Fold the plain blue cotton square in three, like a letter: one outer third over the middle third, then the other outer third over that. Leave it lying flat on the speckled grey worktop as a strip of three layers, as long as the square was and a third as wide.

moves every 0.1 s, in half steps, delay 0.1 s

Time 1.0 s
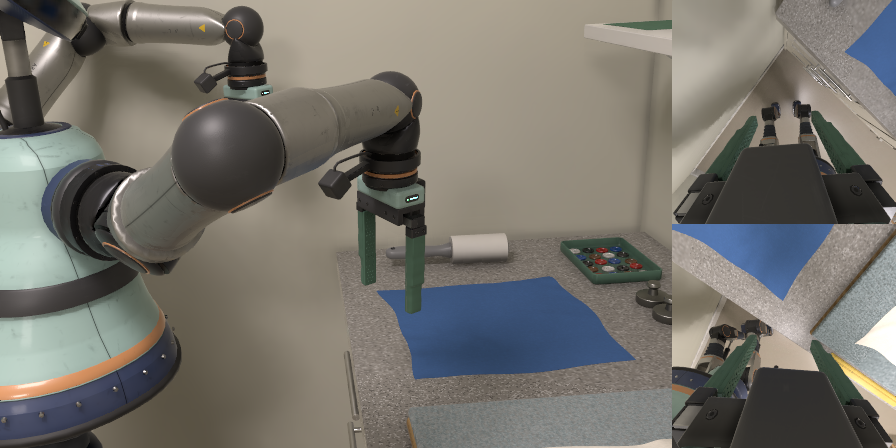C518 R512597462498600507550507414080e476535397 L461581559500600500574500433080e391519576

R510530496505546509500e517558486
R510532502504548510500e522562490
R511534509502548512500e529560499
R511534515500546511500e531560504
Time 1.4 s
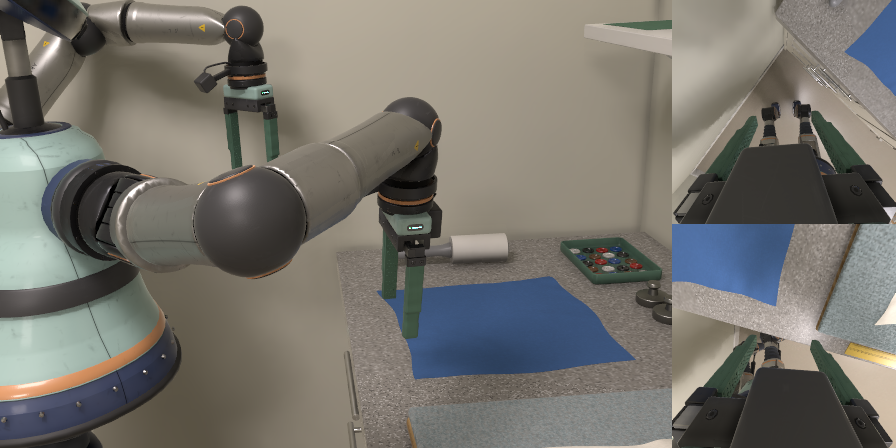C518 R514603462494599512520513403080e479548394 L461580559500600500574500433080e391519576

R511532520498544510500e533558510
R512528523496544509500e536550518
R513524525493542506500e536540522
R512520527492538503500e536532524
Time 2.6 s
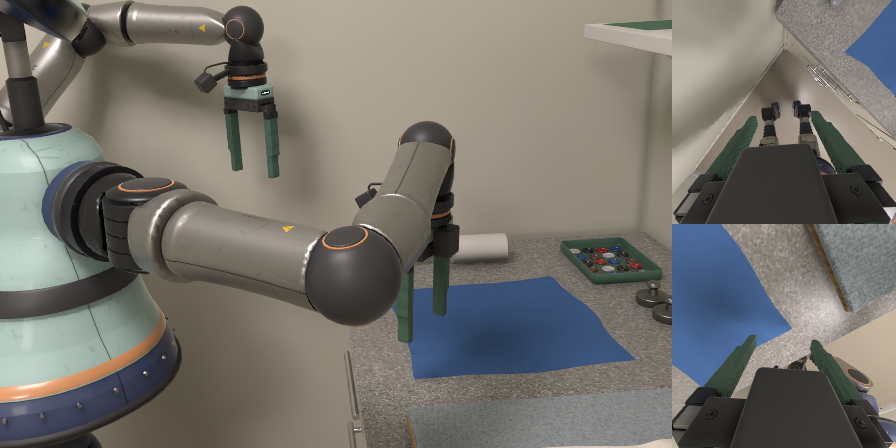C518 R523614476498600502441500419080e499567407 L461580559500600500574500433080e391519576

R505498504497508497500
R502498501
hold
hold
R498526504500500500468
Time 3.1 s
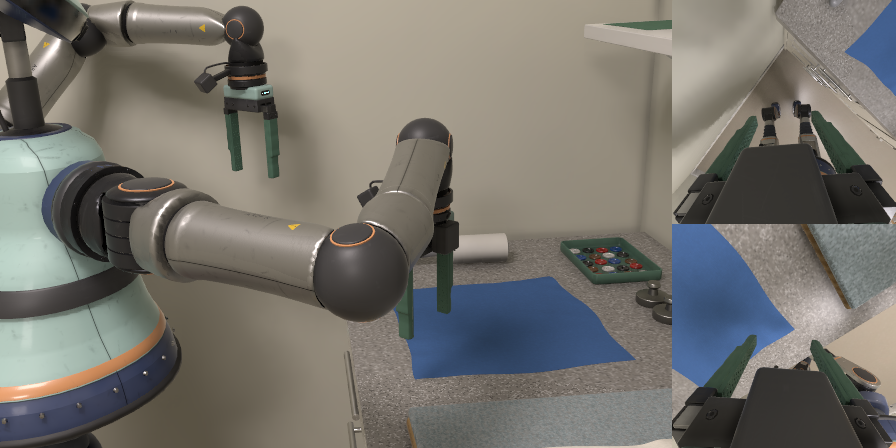C518 R524614476500600500437500422080e501567409 L461580559500600500574500433080e391519576

R495552507500500500460
R496560505500500500460
R497556503500500500468
R499544502
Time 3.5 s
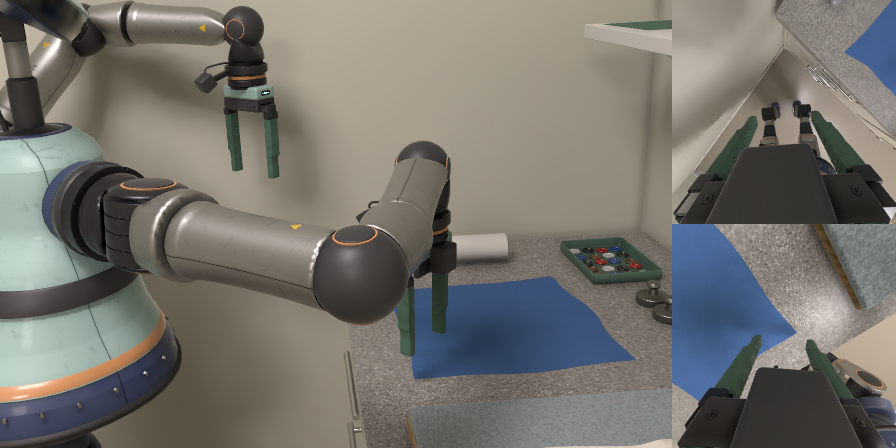C518 R523623477500600500437499422061e501567409 L461580559500600500574500433080e391519576

R499530502
R500522500
R500516500
R500508500
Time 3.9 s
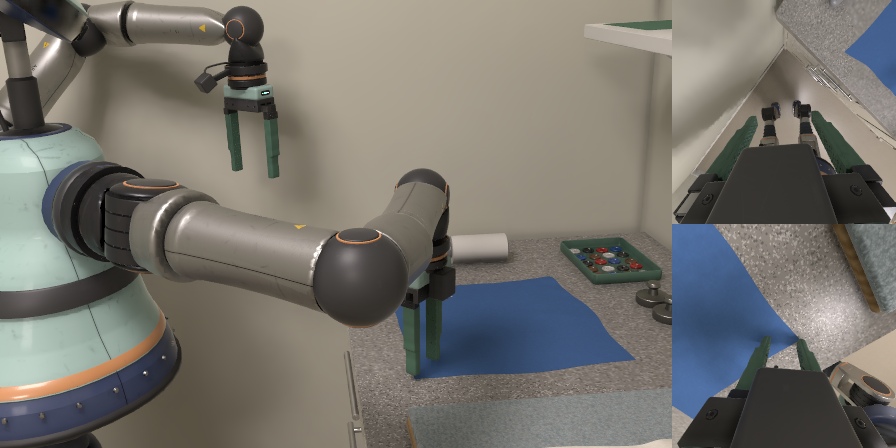C518 R523630478500600500437499422038e501568409 L461580559500600500574500433080e391519576

hold
R500500500
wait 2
R500506500
R500512500
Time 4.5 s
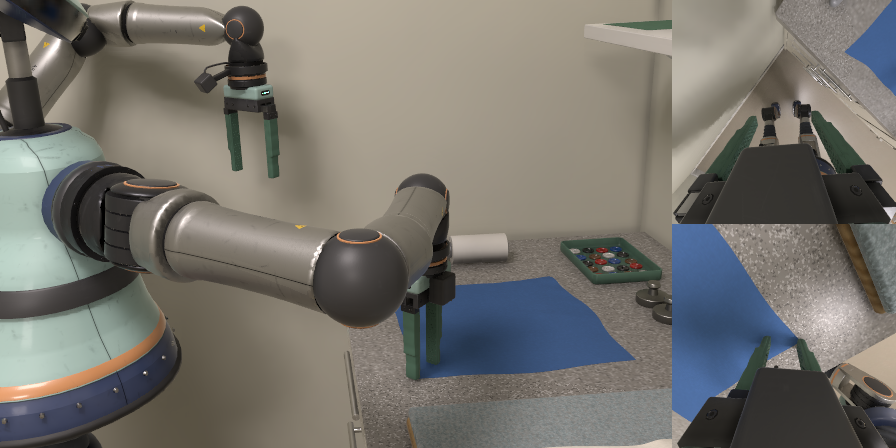C518 R523632478500600500437500422038e501568409 L461580559500600500574500433080e391519576

R500510500
hold
hold
R501508503499500502490
R505508504499500502490
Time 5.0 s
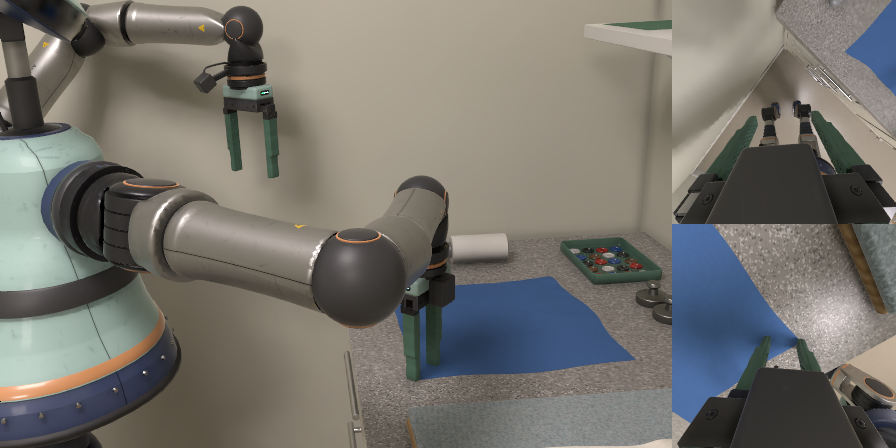C518 R523632478500600500437500422038e501568409 L460580559500600500574500433080e391519576

R506508507500500500490
R504508506500500500490
R506508507502500501490
R506506507502500501491
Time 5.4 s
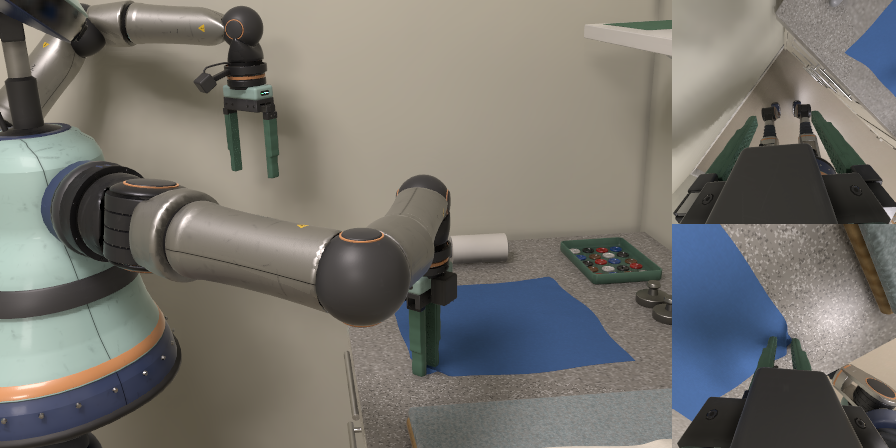C518 R524632479501600500437501422018e502568410 L460580559500600500574500433080e391519576

R506506507
R506508507500500500495
R506508507
R504506506
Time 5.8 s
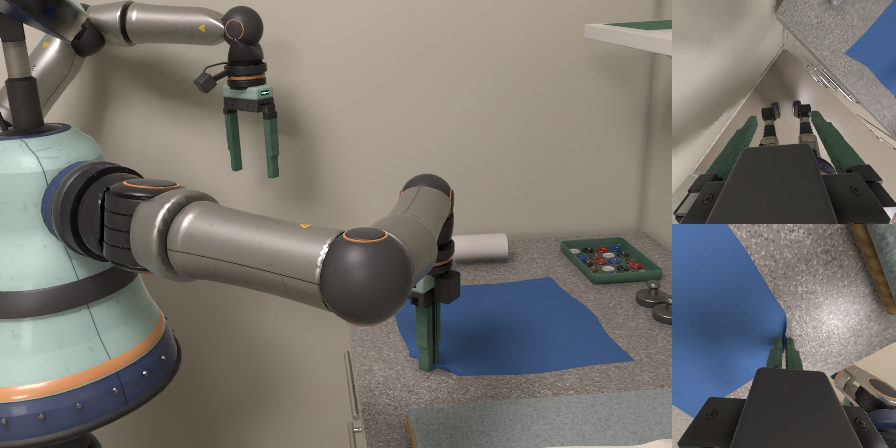C518 R525632481501600501437501423002e502568411 L460580559500600500574500433080e391519576

R505504504
R503500503499500502500
R501490503
R503480503
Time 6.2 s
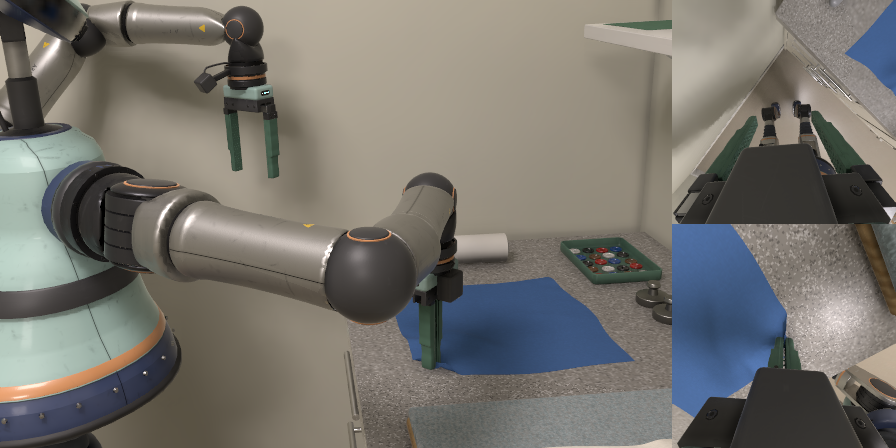C518 R526632481500600501437500423002e503569413 L461580559500600500574500433080e391519576

R503484503
R502494501
R500498500
hold
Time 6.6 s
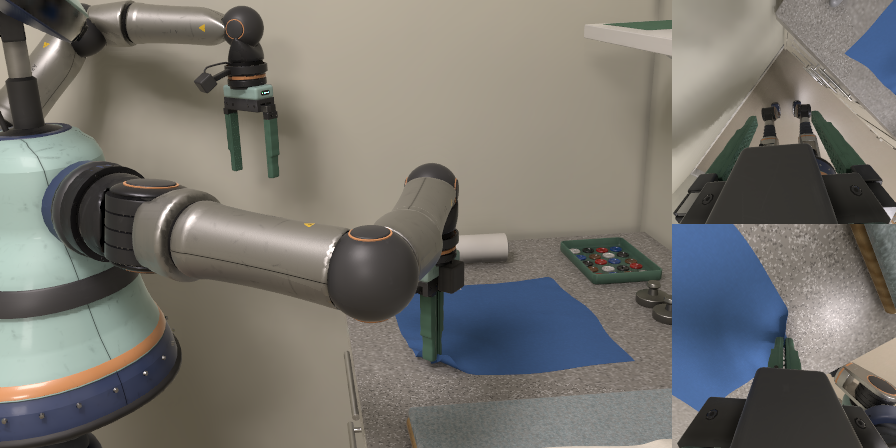C518 R526629482500600501437500423002e504568413 L461580559500600500574500433080e391519576

hold
hold
R502494501496486498500
R506484502494470499500
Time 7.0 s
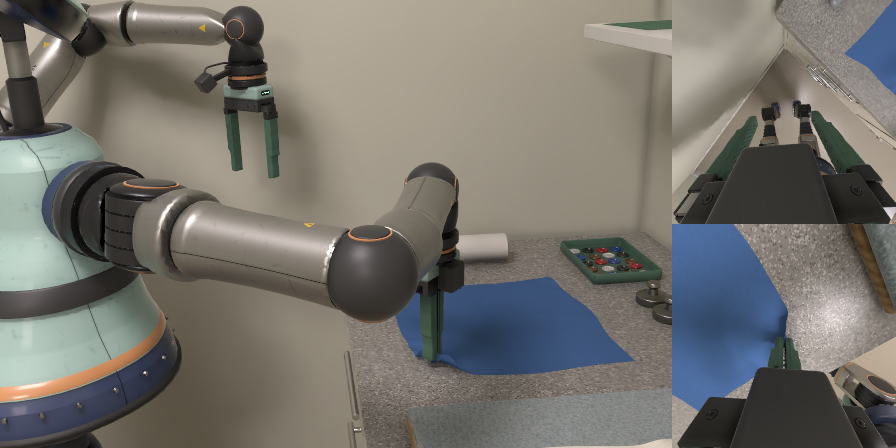C518 R526629482500600500438500422002e504568413 L461580559500600500574500433080e391519576

R518472510494466499500
R529464519494464499500
R535462526494466499500
R539462530494464499500
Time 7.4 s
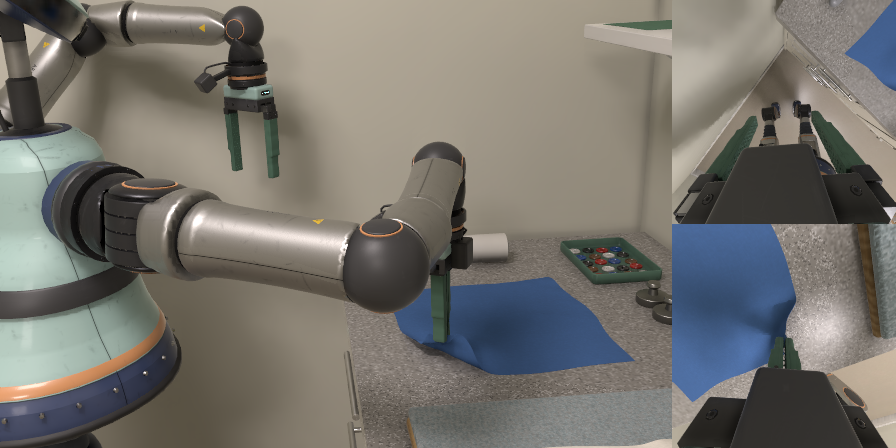C518 R531622485501600496460496408002e507569418 L461580559500600500574500433080e391519576

R542468535494464499500e527492553
R540474543494466499500e526492561
R536480548493466497500e523494564
R532482553494466498500e519494567
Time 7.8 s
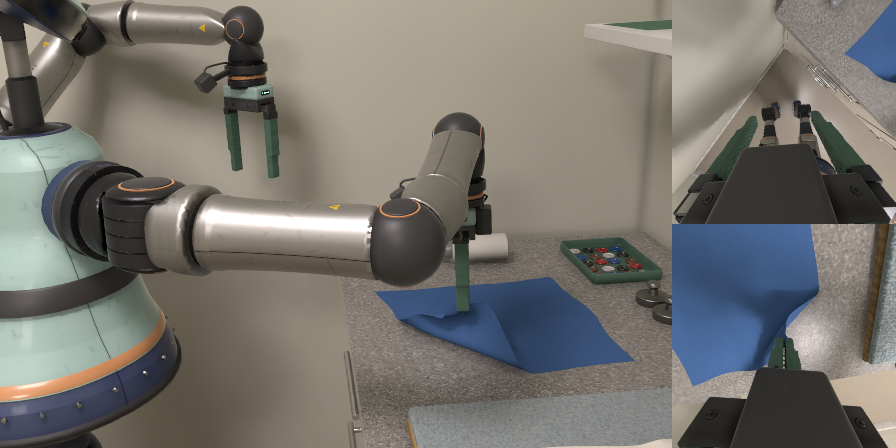C518 R539616493502600491486492401002e512568430 L461580559500600500574500433080e391519576

R528484557494466498500e514490569
R521486559494466498500
R510486563494464499500
R492490564494466499500
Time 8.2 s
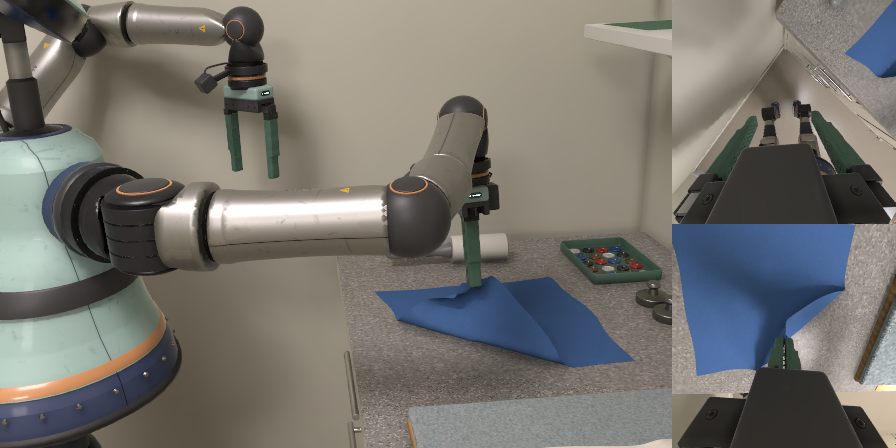C518 R544612506506599488512487402002e516566445 L461581559500600500574500433080e391520576

R459496561494466498500
R431502555494466498500e500488537
R420514540494466499500e499486523
R423528522494466499500e500500511
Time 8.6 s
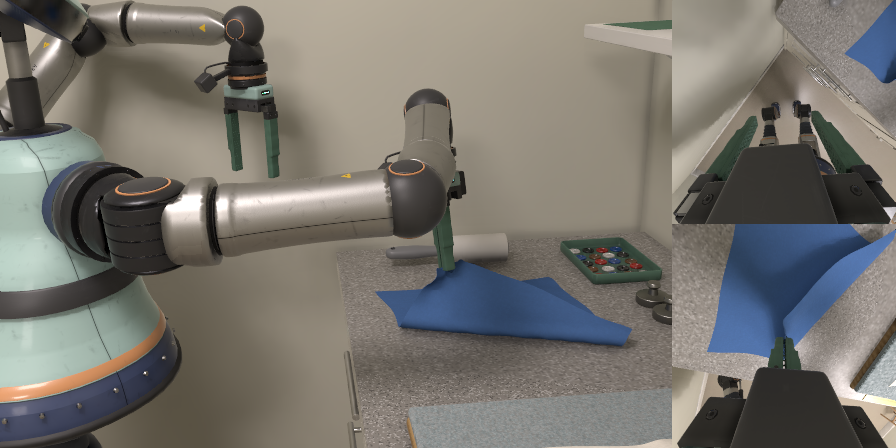C518 R534612519511598485537482409002e516564457 L461580559500600500574500433080e391519576

R443548495494466499500e501516492
R464562472494466499500e501520472
R480566461493464501500
R488558462495466502500
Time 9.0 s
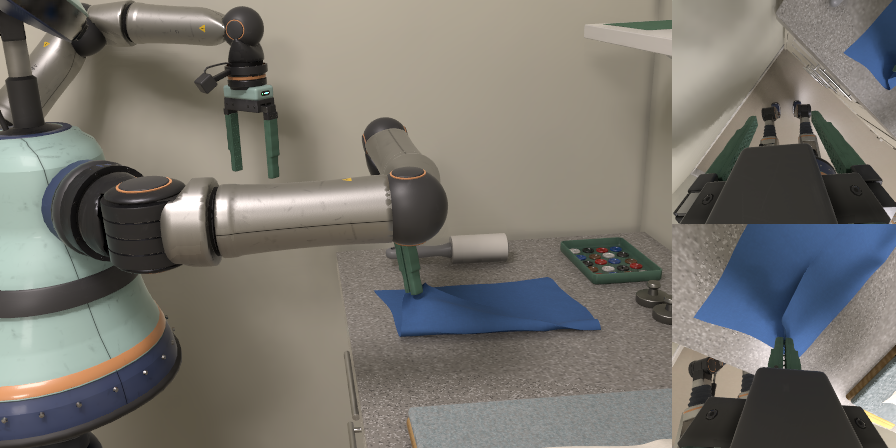C518 R523623517516597483559477423002e516566456 L461581559500600500574500433080e391519576

R492532477497482501500
R497510492
hold
R500500500499500502500
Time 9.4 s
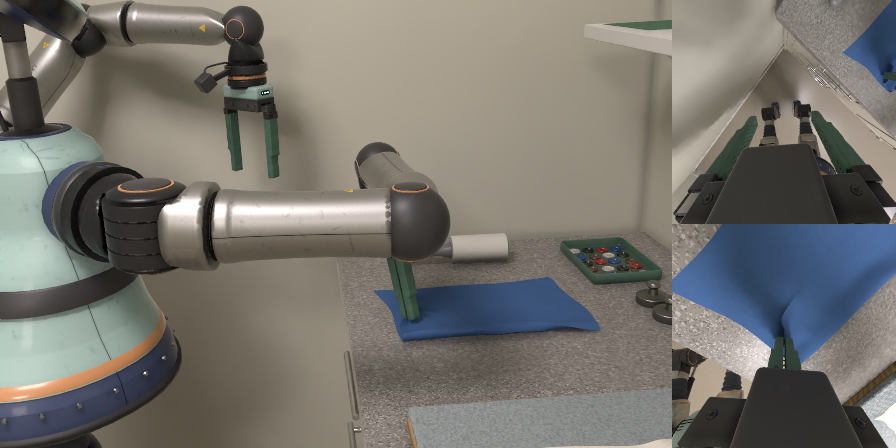C518 R522629513517597484568476431002e516569450 L461580559500600500574500433080e391519576

hold
R500500500
R500500500500500500538
hold
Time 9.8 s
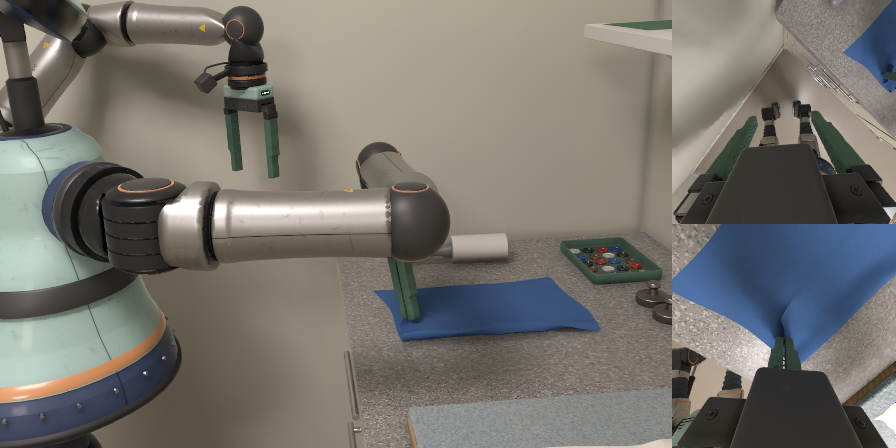C518 R522629513517597483568476431002e516569451 L461580559500600500574500433080e391519576

hold
hold
hold
hold
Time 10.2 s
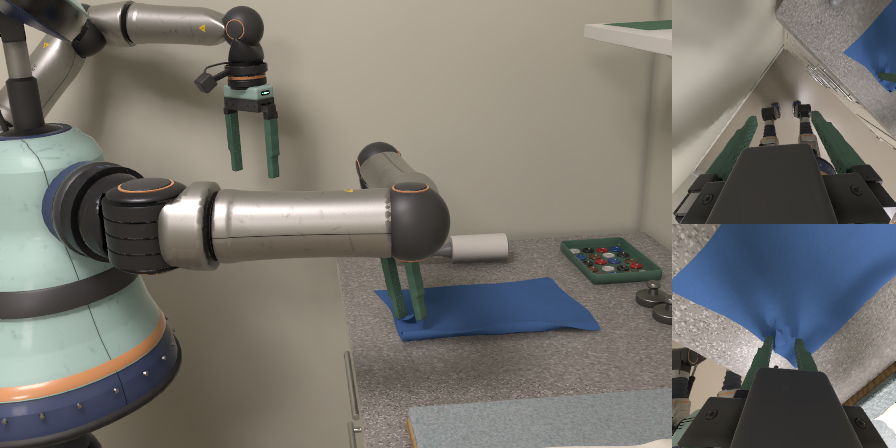C518 R522629513517597483568476431036e516569450 L461580559500600500574500433080e391519576

R500502500502500501500
R499504502511500509500
R496506505522500520500
R486506512526500526500
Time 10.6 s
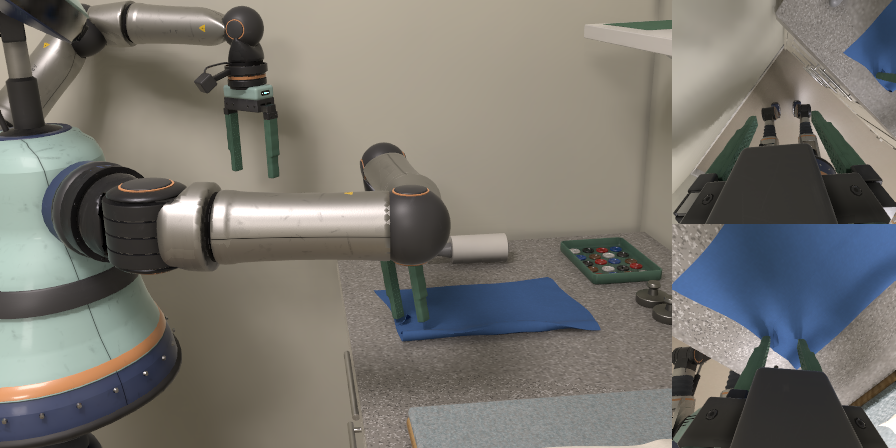C518 R521630513512599489569484430040e516569448 L461580559500600500574500433080e391520576

R476504520524500525500
R467500527515500515500
R462498534508500506500
R459500535
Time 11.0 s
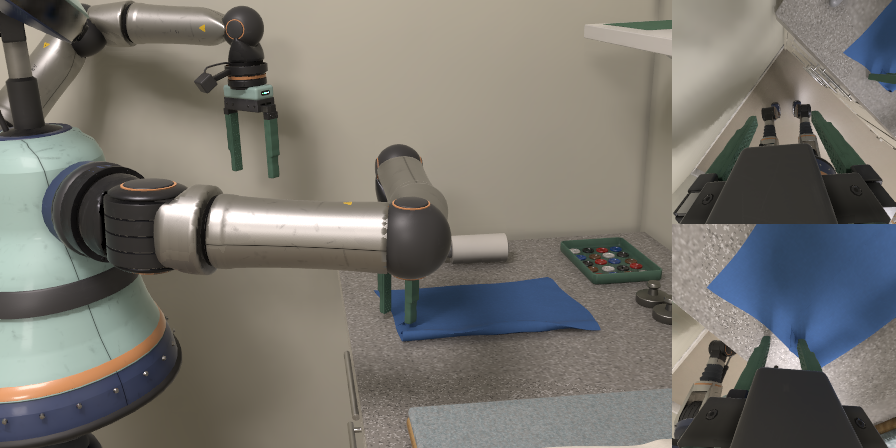C518 R516630518497600503570504429040e515571443 L461580559500600500574500433080e391520576

R461494536500498500500
R472468540498496499500
R488444545496494498497e504474552
R503442555497492497497
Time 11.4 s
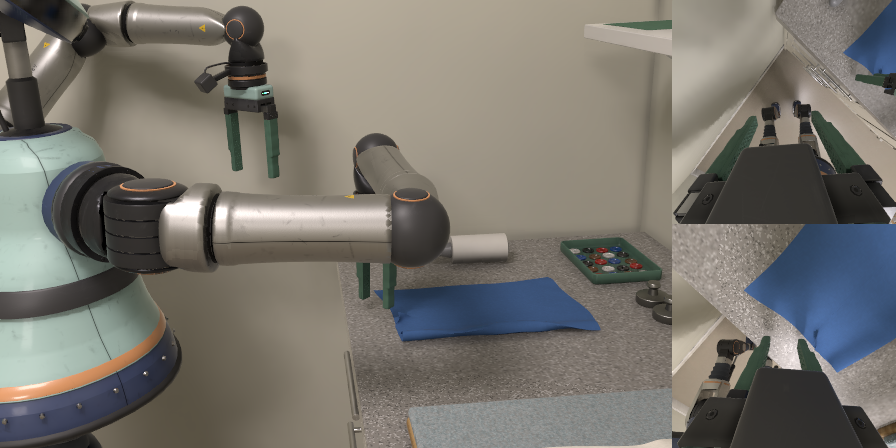C518 R509625526497600503572504430040e516571451 L461580559500600500574500433080e391520576

R514454565497492497500
R524462571497492497500
R527472568497494497500
R517484542499496497500
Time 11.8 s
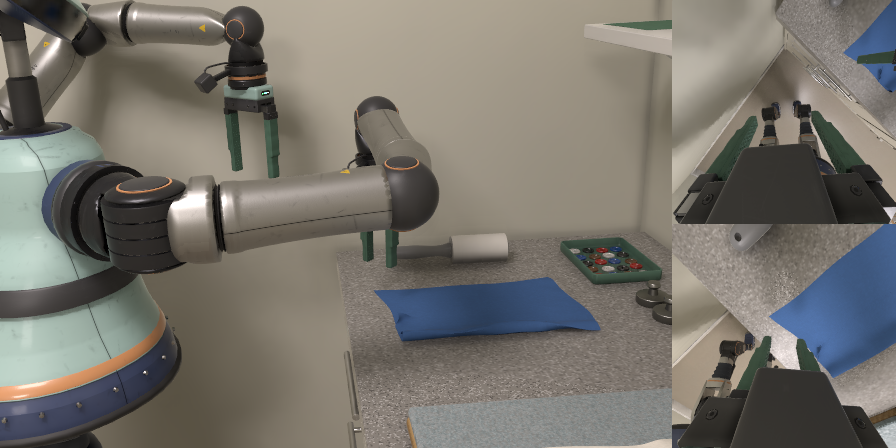C518 R512616541499600500576501435037e515565467 L461581559500600500574500433080e391519576

R507496514
hold
hold
R500528500
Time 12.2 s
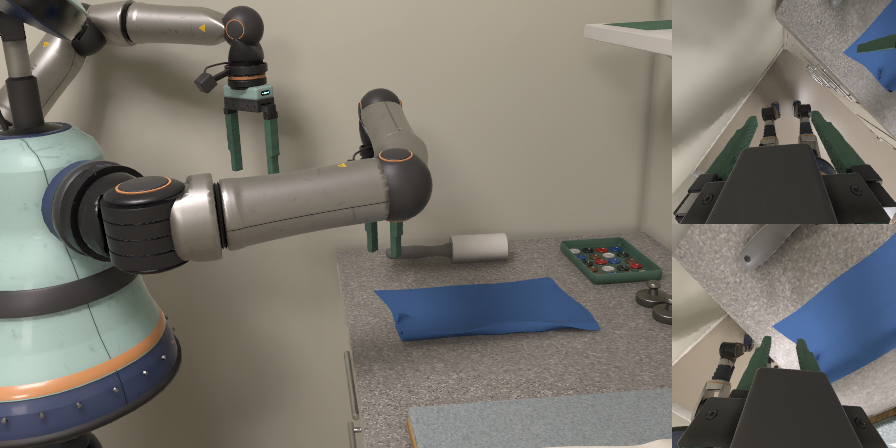C518 R514614544500600500576500436037e514564473 L461580559500600500574500433080e391519576

R502554501
R502564501502500501500
R500560500e502520496
R500546500
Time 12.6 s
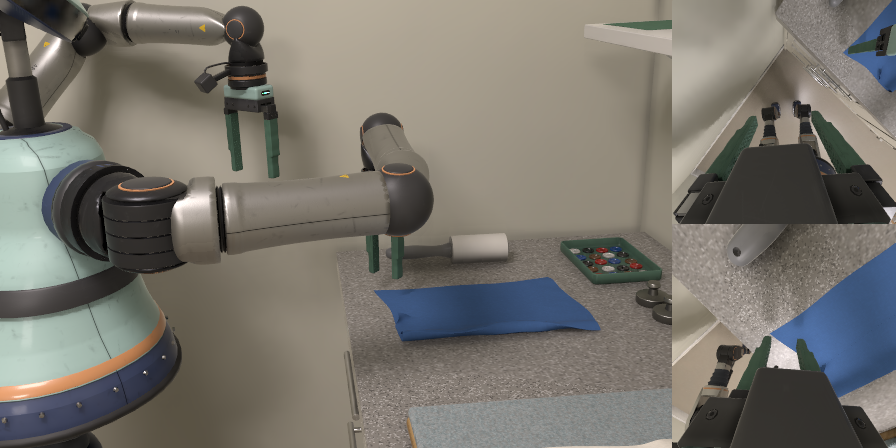C518 R514626544500600501576501436037e514569472 L461581559500600500574500433080e391519576

R500528500
R501520498
R500516500
R500510500
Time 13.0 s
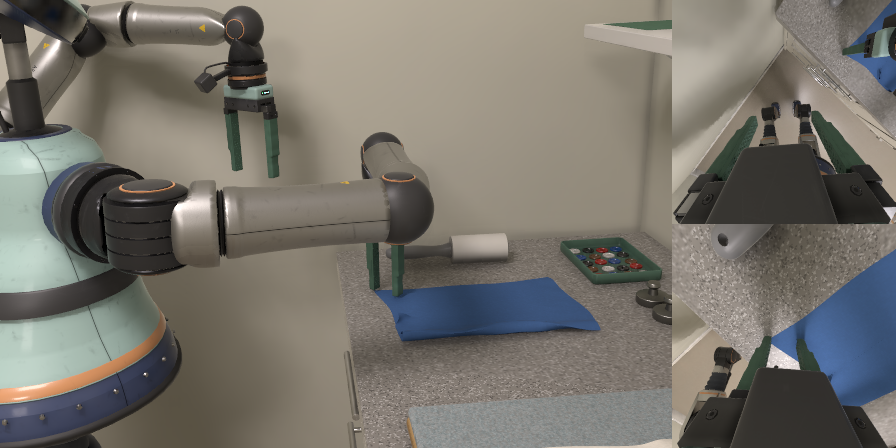C518 R514632544500600501576501436037e514571471 L461580559500600500574500433080e391520576

hold
hold
R503504499499500502494
R504506495500500500487
R507506494498500499500
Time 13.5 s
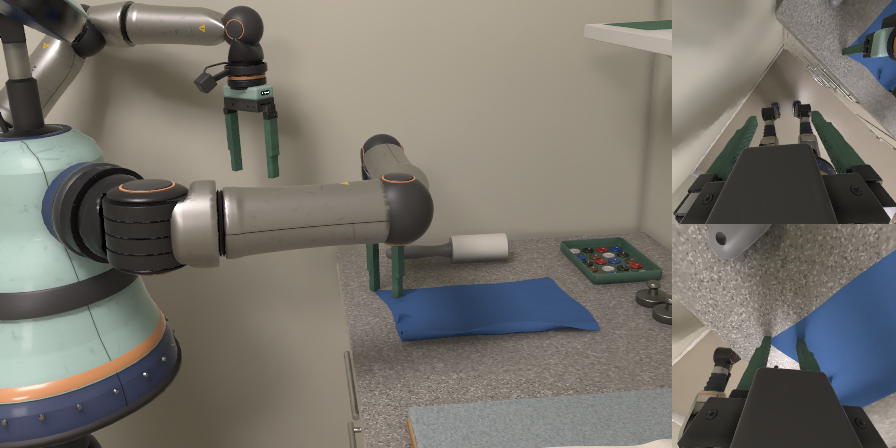C518 R514632544500600501576500436034e514572472 L461580559500600500574500433080e391520576

R505506493498500499490
R507506494
R508506492498500499492
R508506492
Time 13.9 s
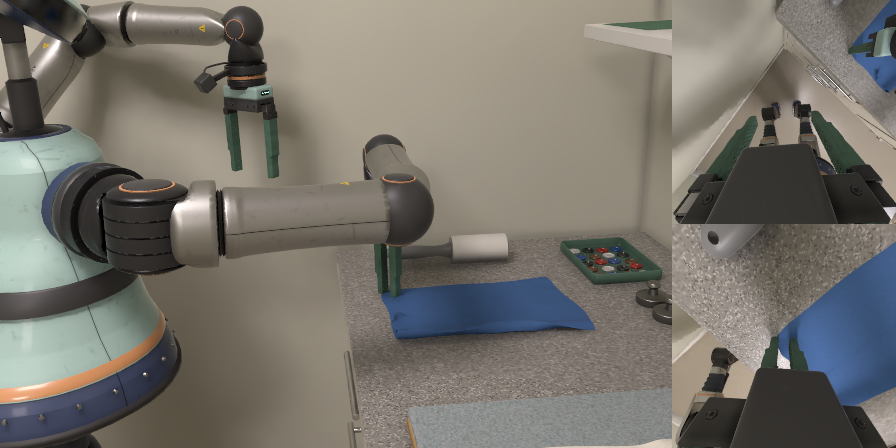C518 R515632543501600500576500436015e514572471 L460580559500600500574500433080e391520576

R508506492
R508506492500500500495
R508504492
R504502495499500502500
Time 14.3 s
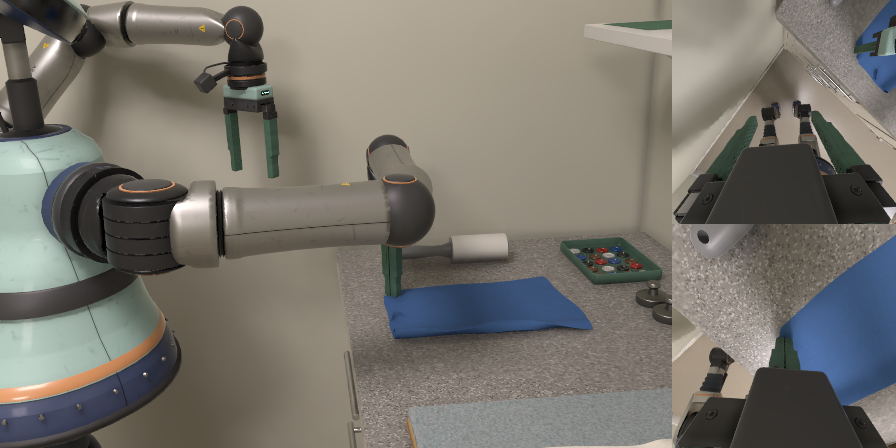C518 R517632542501600500576499436000e515572470 L460580559500600500574500433080e391520576

R502498496501500503500
R502488496
R503478497
R503482499
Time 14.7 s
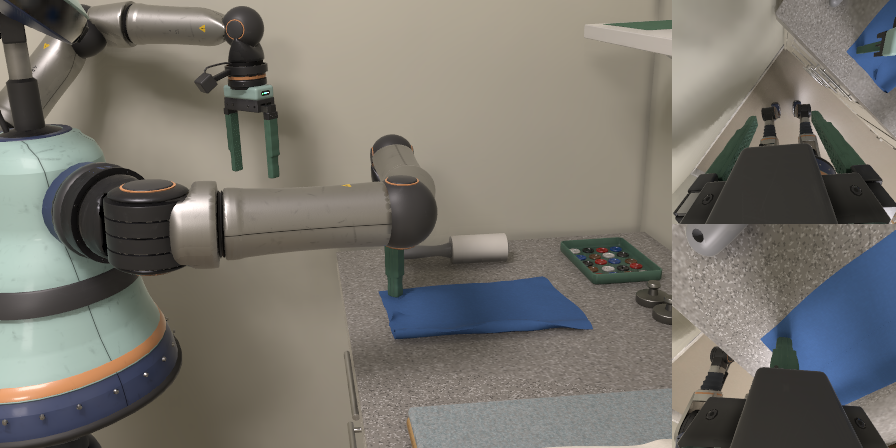C518 R518631541500600501576500436000e515571468 L461581559500600500574500433080e391520576

hold
hold
hold
R499484502500500500528
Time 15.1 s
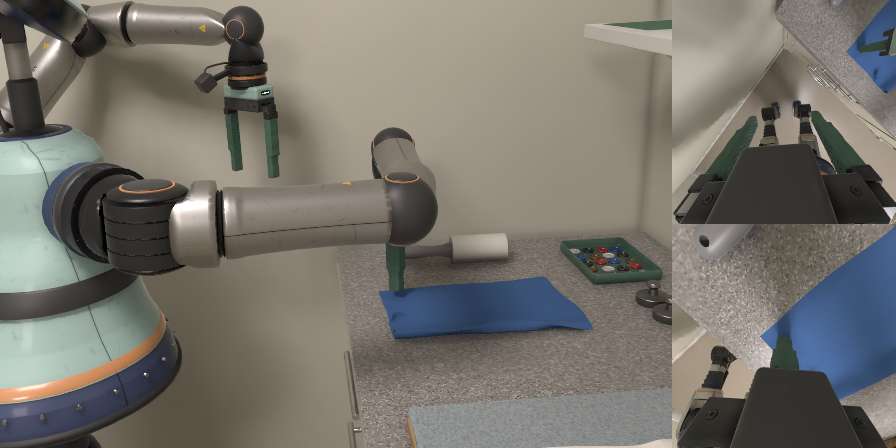C518 R518629541500600501576500436000e515571468 L461580559500600500574500433080e391520576

R497468503500502500538
R490466509
R485474511
R490486509
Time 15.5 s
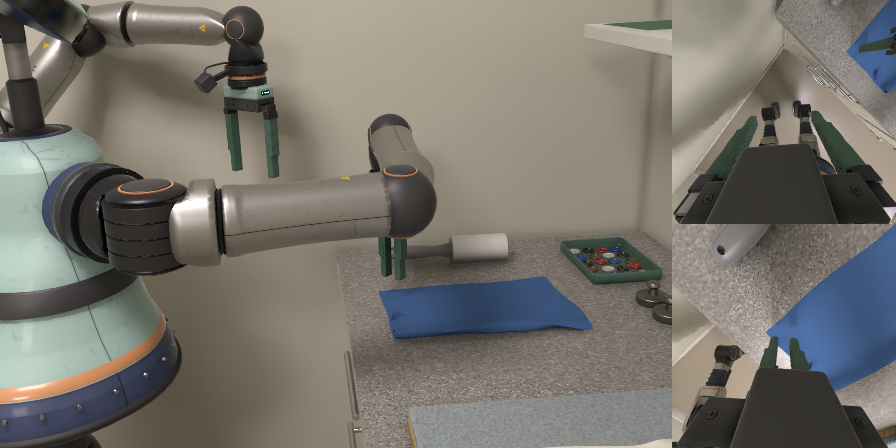C518 R516623542500600501576500435021e515569469 L461580559500600500574500433080e391520576

hold
hold
hold
R500526500500500500503
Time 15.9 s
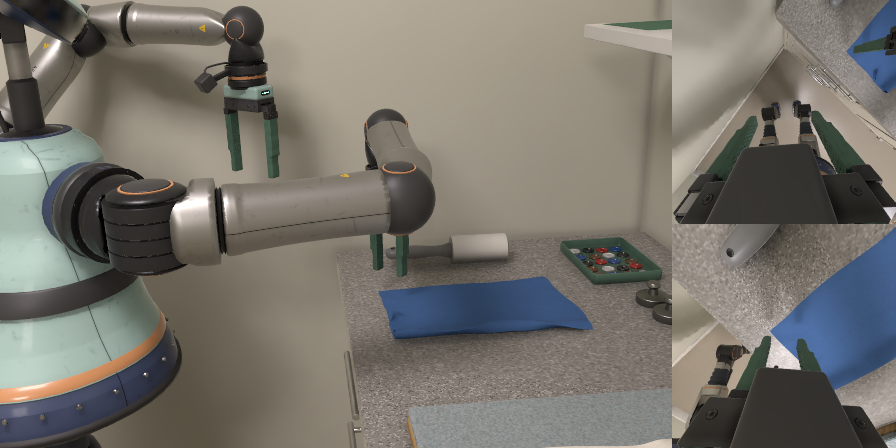C518 R516622543500600501576500435038e515568470 L461580559500600500574500433080e391520576

R500548500
R500548500e500512500
R500530500
R500520500
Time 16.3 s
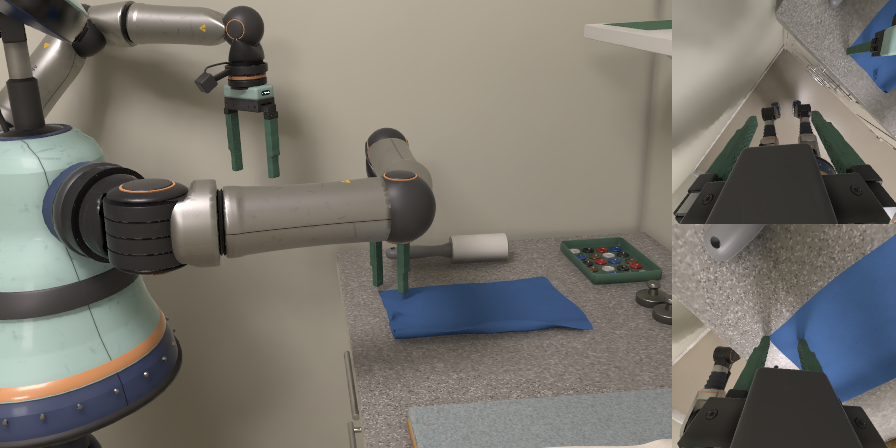C518 R516630543500600500576500435041e515571470 L461580559500600500574500433080e391520576

R500518500
hold
hold
hold
R503508497
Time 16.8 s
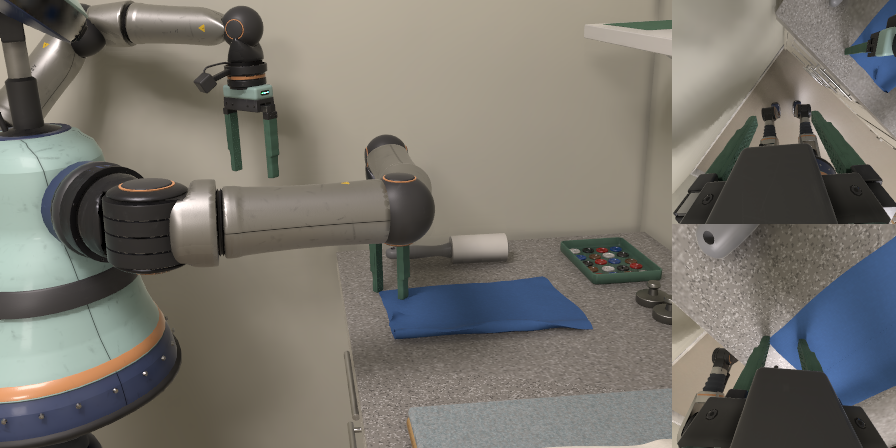C518 R516632543500600501576500435041e515571470 L460580559500600500574500433080e391520576

R506506496500500500490
R507506494
R507506494499500502490
R504506495
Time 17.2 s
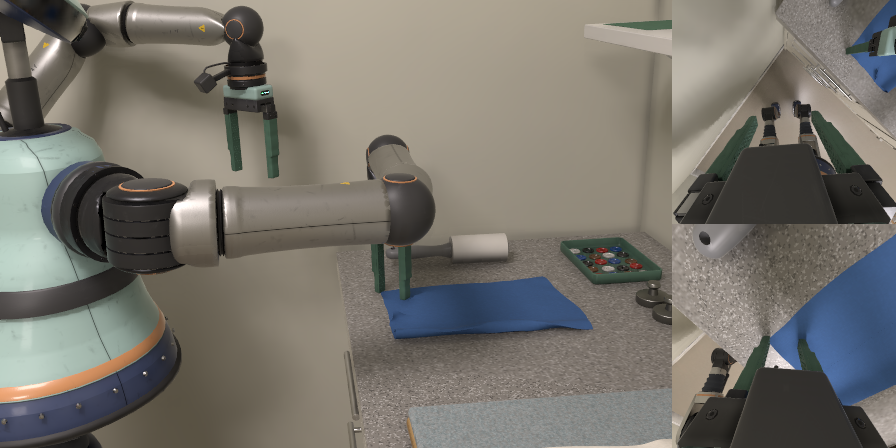C518 R516632542501600501576500435041e515571470 L460580559500600500574500433080e391520576

hold
hold
R501506498500500500490
hold
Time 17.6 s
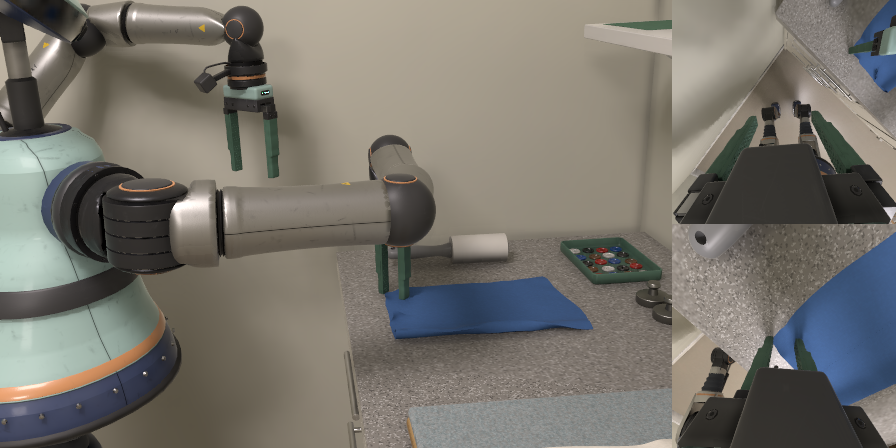C518 R517632542500600500576500435031e515571470 L461580559500600500574500433080e391520576

R500506500500500500497
hold
hold
hold
R504506495499500502497
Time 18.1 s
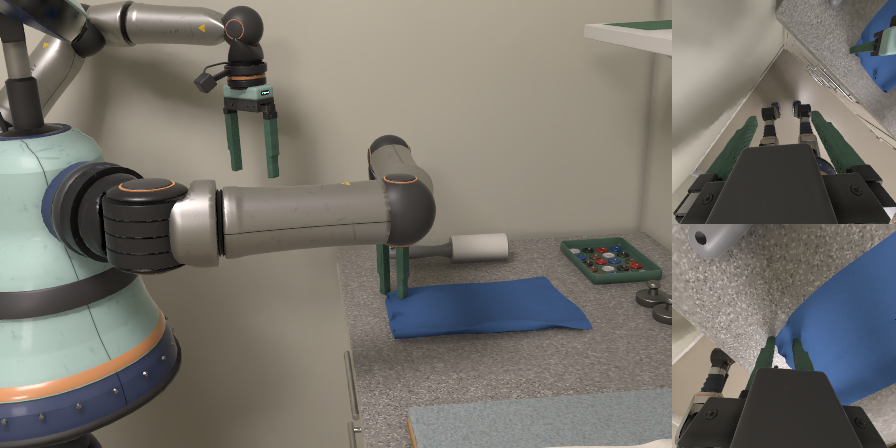C518 R517632542501600500576500435025e515571469 L460580559500600500574500433080e391520576

R508506492499500502490
R508506491
R508506492500500500493
R508506492
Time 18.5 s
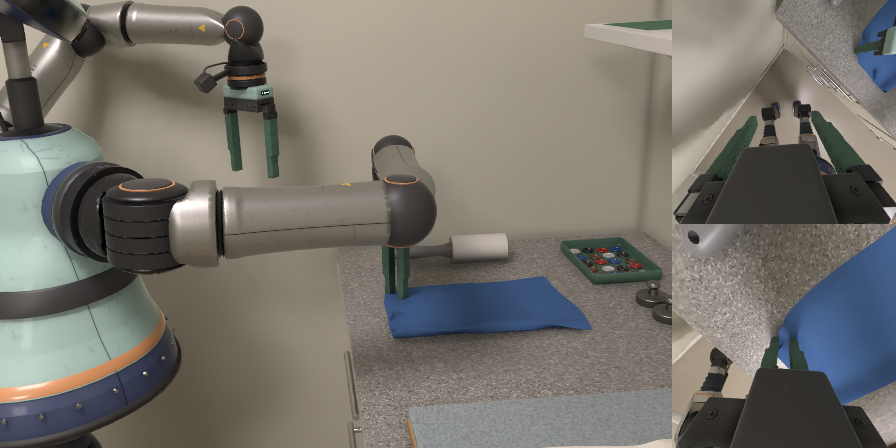C518 R518632541500600500576500435011e515571469 L460580559500600500574500433080e391520576

R505506493
R505506493498500499503
hold
hold
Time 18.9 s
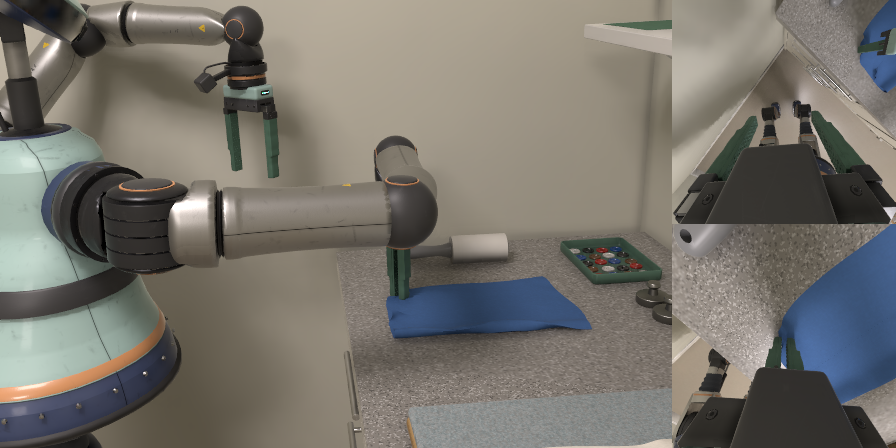C518 R519632540501600500576499435008e515571468 L460580559500600500574500433080e391520576

R501506498500500500495
hold
hold
hold
